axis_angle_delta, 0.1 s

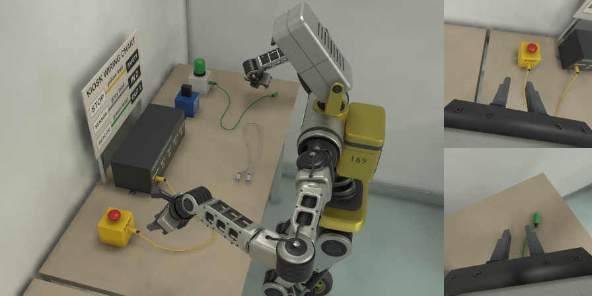R 342 -602 71, -14 -63 -76, -97 22 0, 30. L 461 378 214, 66 -12 -74, -18 -98 0, 30. Base. Camera 58 1185 1268, 19 -73 -66, -97 -26 1

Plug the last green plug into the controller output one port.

right position: -2.3 0.1 -0.3; rotation: 0.03 0.00 -1.00 11.5
left position: 0.0 0.0 0.0
base: 0.0 0.0 0.0
